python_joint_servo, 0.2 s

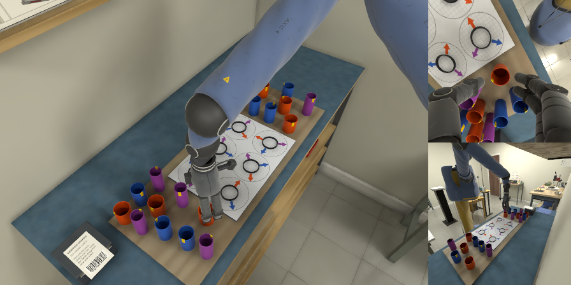R joints -24 120 4 123 -57 11 34, 549 -554 113, 0 -1 -100, -17 98 -1, 59, tips 0 -42 177, 15 40 178, -15 40 178. Torso joints 705. Camera 583 -109 887, -9 -65 -76, -99 13 0
arm.servo_j([-0.422, 2.103, 0.075, 2.141, -0.991, 0.195, 0.591])
arm.gripper.move(0.059)
arm.move_thumb(0.000, -0.042, 0.177)
arm.move_index(0.015, 0.040, 0.178)
arm.move_middle(-0.015, 0.040, 0.178)
torso.move(0.705)

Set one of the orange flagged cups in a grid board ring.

arm.servo_j([-0.473, 2.091, 0.082, 2.135, -0.966, 0.156, 0.590])
arm.gripper.move(0.062)
arm.move_thumb(0.000, -0.043, 0.177)
arm.move_index(0.015, 0.041, 0.178)
arm.move_middle(-0.015, 0.041, 0.178)
